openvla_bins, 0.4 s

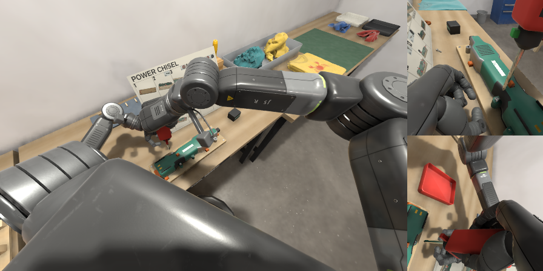R -130 -21 426, -16 17 97, -94 28 -20, 34, tips 14 20 124, 21 68 125, 5 70 125, -12 70 122, -27 63 109. L -173 38 601, 38 86 33, -82 48 -31, 5, tips 17 -32 107, 18 -61 108, 6 -43 74, -10 -41 66, -21 -39 59. Base. Head 26 57. Camera 591, 0 -54 -84

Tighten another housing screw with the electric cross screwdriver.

135 136 118 132 134 124 48 127 128 128 128 128 128 128 128 128 128 128 128 128 128 128 128 128 128 128 128 128 14 128 128 128 128 128 128 128 128 128 128 128 128 128 128 128 128 128 128 128 128
